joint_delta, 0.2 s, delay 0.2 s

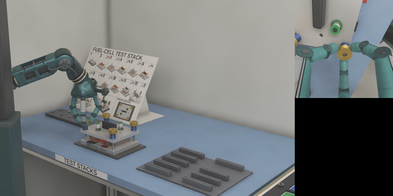R joints 76 -12 120 12 -70 162, 171 -279 89, 1 -1 -100, -52 85 -1, 29, tips 0 -21 151, 20 11 152, -22 13 152. Torso joints 833. Base. Camera -1459 -525 641, 96 1 -27, 1 -100 0

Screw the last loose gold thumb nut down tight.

R499500503499496501503t500499500i500500499m499501500 B500500500
